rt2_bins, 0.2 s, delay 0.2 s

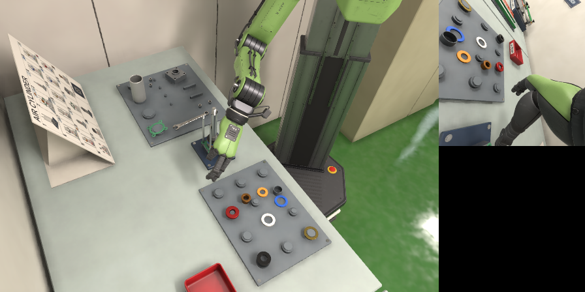R 492 -363 73, 1 -46 -89, 100 4 -1, 96, tips 15 -13 123, 24 106 124, 6 106 126, -10 40 66. Base. Camera 1102 -273 881, -63 -8 -77, -16 99 3

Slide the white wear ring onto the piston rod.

0 134 135 129 134 125 125 4 128 131 129 128 125 129 128 126 128 128 128 128 128 128 128
